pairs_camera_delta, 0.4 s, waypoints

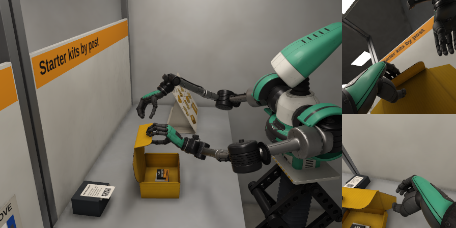R -118 7 1466, -13 97 -22, -98 -9 18, 30, tips 15 25 125, 21 69 126, 4 70 125, -13 70 122, -28 72 109. L -83 97 1309, -96 22 20, 28 90 34, 37, tips 16 -24 124, 21 -76 124, 4 -76 124, -12 -74 121, -28 -72 109. Base. Camera 809, 0 -92 -38

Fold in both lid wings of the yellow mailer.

R: position x=+0 y=+0 z=+0 grip=+1 thumb thumb_x=+0 thumb_y=+0 thumb_z=+0 index index_x=+0 index_y=+0 index_z=+0 middle middle_x=+0 middle_y=+0 middle_z=+0 ring ring_x=+0 ring_y=+0 ring_z=+0 little little_x=+0 little_y=+0 little_z=+0 | L: position x=+0 y=+0 z=+1 rotation rx=+0.1 ry=+0.0 rz=-0.1 grip=-8 thumb thumb_x=-1 thumb_y=+0 thumb_z=+0 index index_x=+0 index_y=+8 index_z=+1 middle middle_x=+0 middle_y=+7 middle_z=+1 ring ring_x=+0 ring_y=+6 ring_z=+1 little little_x=+0 little_y=-1 little_z=+0 | base forward=+0 left=+0 turn_left=+0.0
